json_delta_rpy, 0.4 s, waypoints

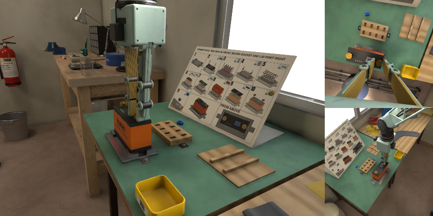R 819 -249 133, 0 0 -100, 10 -99 0, 34. Camera 620 -736 325, 46 82 -34, 88 -48 2

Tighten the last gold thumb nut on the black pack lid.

{"arm": {"position": {"x": -0.6, "y": 0.2, "z": 0.6}, "rotation": {"roll": 0.0, "pitch": 0.0, "yaw": 35.1}}}
